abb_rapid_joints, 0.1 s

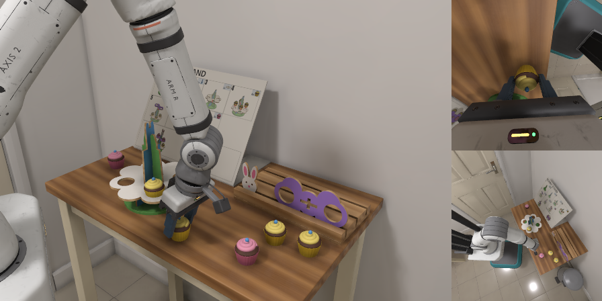R joints 2 34 128 35 32 -149, 434 56 35, -14 31 -94, -90 -43 0, 50. Torso joints 505. Base. Camera 210 -640 553, 40 81 -42, 90 -44 0
MoveAbsJ [1.8,34.1,127.9,35.1,32.2,-149.5], vmax, fine, tool0;
g_MoveTo 49.8;
Set_torso [505.0];
Set_base [0.0,0.0,0.0];

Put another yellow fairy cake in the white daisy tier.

MoveAbsJ [1.8,30.6,128.0,32.3,35.1,-146.1], vmax, fine, tool0;
g_MoveTo 46.8;
Set_base [-0.2,0.0,0.0];
